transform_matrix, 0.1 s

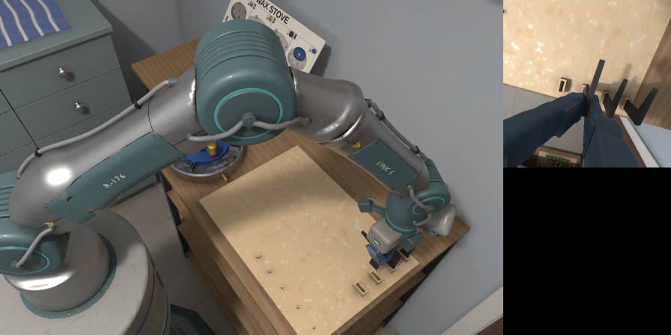R 531 -375 113, 1 0 -100, 99 -15 1, 4. Camera 70 -460 893, 43 45 -78, 72 -69 -1
matrix: 0.149 0.989 0.006 0.531 0.989 -0.149 -0.003 -0.375 -0.002 0.006 -1.000 0.113; gripper: 0.004

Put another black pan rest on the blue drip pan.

matrix: 0.097 0.995 -0.001 0.534 0.995 -0.097 0.004 -0.341 0.003 -0.002 -1.000 0.133; gripper: 0.000
